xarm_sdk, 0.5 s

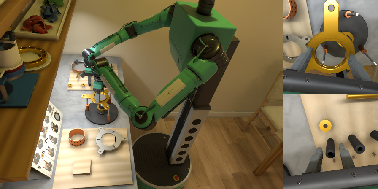R 621 -266 64, 0 0 -100, 0 -100 0, 36. L 550 58 203, 0 0 -100, -27 -96 0, 79. Base. Camera 562 965 1015, -21 -73 -65, -98 15 14
right.set_servo_cartesian([621.4, -266.1, 64.2, -180.0, -0.2, 0.1])
right.set_gripper_position(279)
left.set_servo_cartesian([550.1, 58.1, 202.6, -179.8, 0.1, -15.4])
left.set_gripper_position(611)
base.move(0.0, 0.0, 0.0)

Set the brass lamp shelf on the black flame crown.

right.set_servo_cartesian([621.3, -266.4, 64.1, -180.0, -0.3, 0.1])
left.set_servo_cartesian([536.2, 3.3, 197.1, -179.9, 0.0, -15.4])
left.set_gripper_position(534)
